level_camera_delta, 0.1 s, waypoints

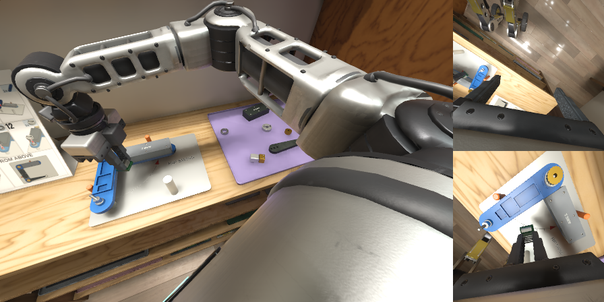R -262 321 234, 1 100 0, 1 0 100, 17. L -404 78 -92, 0 100 0, -74 0 -67, 110. Base. Head -42 50. Camera 432, 0 77 64, 100 0 0

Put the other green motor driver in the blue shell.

R454503481500467501483 L500500500500500500500 B500500500 E500500
